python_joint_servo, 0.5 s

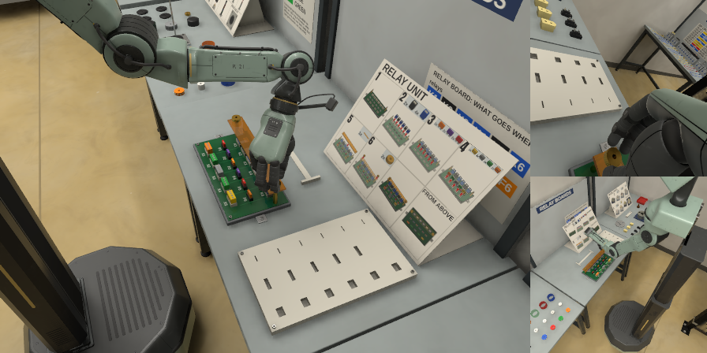R joints 18 30 55 -30 -106 122, 535 -265 94, 0 1 -100, -80 -60 0, 26, tips 19 33 148, 32 78 149, 8 79 149, -14 51 67. Torso joints 813. Base. Camera 228 -876 784, 30 64 -71, 91 -42 -1
arm.servo_j([0.316, 0.520, 0.953, -0.532, -1.843, 2.131])
arm.gripper.move(0.026)
arm.move_thumb(0.019, 0.033, 0.148)
arm.move_index(0.032, 0.078, 0.149)
arm.move_middle(0.008, 0.079, 0.149)
arm.move_ring(-0.014, 0.051, 0.067)
torso.move(0.813)
base.move(0.000, 0.000, 0.000)

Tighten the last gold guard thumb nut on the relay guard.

arm.servo_j([0.300, 0.245, 1.378, -0.640, -1.539, 1.448])
arm.gripper.move(0.028)
arm.move_thumb(0.019, 0.033, 0.149)
arm.move_index(0.031, 0.080, 0.149)
arm.move_ring(-0.014, 0.048, 0.079)
